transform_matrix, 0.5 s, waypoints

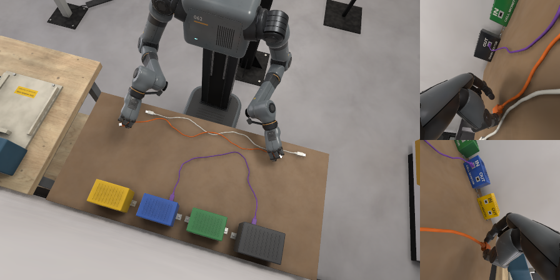R 541 -252 102, 29 -46 -84, 95 26 19, 4, tips 15 32 123, 25 58 125, 6 45 63, -14 43 56. L 435 417 27, 11 57 -82, -94 -21 -26, 18, tips 16 -22 123, 26 -69 125, 6 -44 75, -13 -40 66. Base. Camera 883 188 1085, -36 -7 -93, -31 95 5
right matrix: -0.135 0.946 0.294 0.541 0.848 0.264 -0.460 -0.252 -0.513 0.188 -0.837 0.102; gripper: 0.004; thumb: 0.015 0.032 0.123; index: 0.025 0.058 0.125; middle: 0.006 0.045 0.063; ring: -0.014 0.043 0.056
left matrix: 0.318 -0.942 0.105 0.435 -0.797 -0.206 0.568 0.417 -0.513 -0.265 -0.816 0.027; gripper: 0.018; thumb: 0.016 -0.022 0.123; index: 0.026 -0.069 0.125; middle: 0.006 -0.044 0.075; ring: -0.013 -0.040 0.066
base: 0.000 0.000 0.000

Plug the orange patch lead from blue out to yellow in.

right matrix: -0.135 0.946 0.294 0.541 0.848 0.264 -0.460 -0.252 -0.513 0.188 -0.838 0.102; gripper: 0.000; thumb: 0.016 0.041 0.121; index: 0.023 0.049 0.121; middle: 0.006 0.044 0.063; ring: -0.013 0.043 0.056
left matrix: 0.316 -0.942 0.109 0.435 -0.798 -0.202 0.567 0.416 -0.513 -0.266 -0.816 0.021; gripper: 0.017; thumb: 0.018 -0.023 0.124
